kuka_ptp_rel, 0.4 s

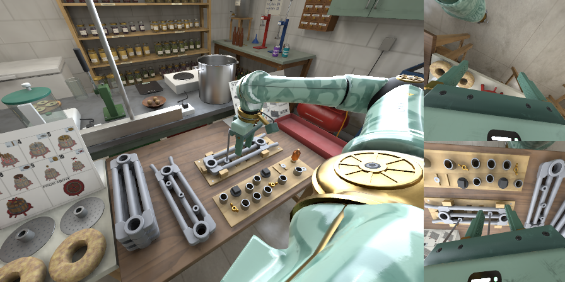R joints 69 94 -63 125 123 -105 63, 344 -432 199, 0 1 -100, 0 100 1, 46. L joints -15 82 48 134 161 -147 101, 298 399 289, -1 -1 -100, -1 100 -1, 110. Torso joints 306. Base. Head -46 40. Camera 137 -61 579, 53 -55 -65, -72 -69 0

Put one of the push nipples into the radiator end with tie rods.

R: PTP_REL {A1 -0.17, A2 12.81, A3 -15.37, A4 -4.89, A5 -9.13, A6 20.04, A7 -26.93}
L: PTP_REL {A1 0.02, A2 0.01, A3 -0.13, A4 0.04, A5 -0.17, A6 0.14, A7 -0.08}
